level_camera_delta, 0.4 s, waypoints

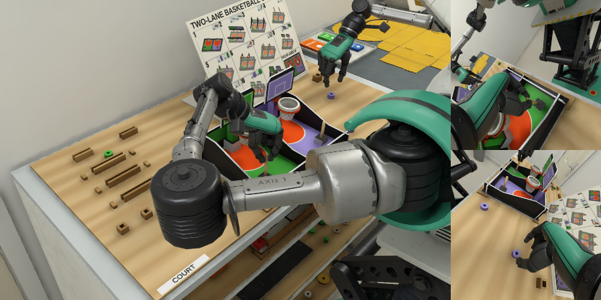R 331 636 1149, 4 100 -6, -83 0 -56, 25, tips 15 19 125, 15 75 126, 6 43 74, -10 40 66, -21 39 59. L 93 614 751, 7 100 3, -96 7 -26, 0, tips 15 -38 124, 16 -57 125, 7 -45 65, -10 -42 57, -22 -41 52. Base. Camera 707, 0 62 78, 100 0 0

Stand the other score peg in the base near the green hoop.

R500500500500500500499t500500500i500500500m500500500r500500499l500500500 L500505500500500500501t501494498i501505498m500500500r500500500l500500500 B500500500
